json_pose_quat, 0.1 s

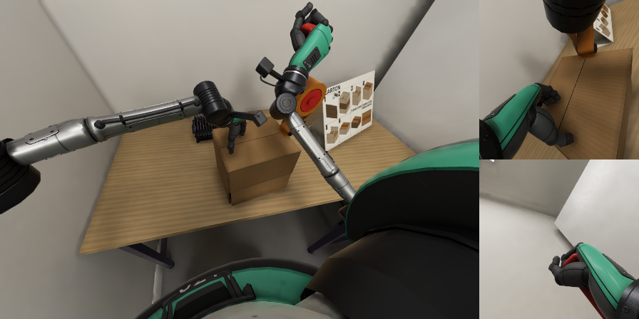R 495 -372 1332, 91 -28 31, -42 -63 65, 0, tips 37 64 102, 20 35 73, 5 33 73, -10 34 70, -23 38 54. L 451 -178 1037, 1 0 -100, -73 68 -1, 76, tips 15 -2 124, 21 -92 125, 4 -92 125, -13 -93 122, -28 -94 107. Base. Camera 84 -31 1409, 59 -26 -76, -39 -92 1
{"right": {"position": [0.495, -0.372, 1.332], "rotation": [0.407, 0.573, 0.131, 0.699], "gripper": 0.000, "thumb": [0.037, 0.064, 0.102], "index": [0.020, 0.035, 0.073], "middle": [0.005, 0.033, 0.073], "ring": [-0.010, 0.034, 0.070], "little": [-0.023, 0.038, 0.054]}, "left": {"position": [0.451, -0.178, 1.037], "rotation": [0.004, -0.399, 0.917, -0.003], "gripper": 0.076, "thumb": [0.015, -0.002, 0.124], "index": [0.021, -0.092, 0.125], "middle": [0.004, -0.092, 0.125], "ring": [-0.013, -0.093, 0.122], "little": [-0.028, -0.094, 0.107]}, "base": [0.000, 0.000, 0.000]}

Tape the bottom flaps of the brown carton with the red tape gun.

{"right": {"position": [0.497, -0.356, 1.333], "thumb": [0.034, 0.074, 0.096], "index": [0.021, 0.042, 0.052], "middle": [0.004, 0.041, 0.053], "ring": [-0.009, 0.042, 0.046], "little": [-0.022, 0.038, 0.054]}, "left": {"position": [0.450, -0.177, 1.029], "rotation": [0.001, -0.399, 0.917, 0.000], "thumb": [0.016, -0.003, 0.124], "middle": [0.004, -0.094, 0.126], "ring": [-0.012, -0.092, 0.121], "little": [-0.028, -0.094, 0.108]}}
